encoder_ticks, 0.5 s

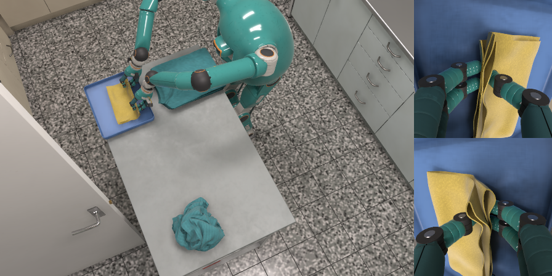R joints 120 40 -120 82 -98 41 77, 658 -102 30, 50 1 -87, -87 0 -50, 2, tips 0 -11 146, 12 8 148, -12 9 148. L joints 120 32 -118 76 -97 45 80, 657 46 30, 50 0 -86, 86 1 50, 3, tips 0 11 146, 12 -9 148, -12 -9 148. Torso joints 448. Base. Camera 709 1062 1794, -16 -37 -92, -91 42 -1
3412,2499,685,2980,928,2518,2926,2,0,-11,146,12,8,148,-12,9,148,3413,2408,708,2917,948,2556,2955,3,0,11,146,12,-9,148,-12,-9,148,448,0,0,2048

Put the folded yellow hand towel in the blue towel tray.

3366,2479,771,2839,1175,2657,2652,24,0,-22,146,12,20,146,-12,20,146,3365,2390,799,2774,1171,2692,2692,23,0,21,146,12,-20,147,-12,-20,147,448,0,0,2048
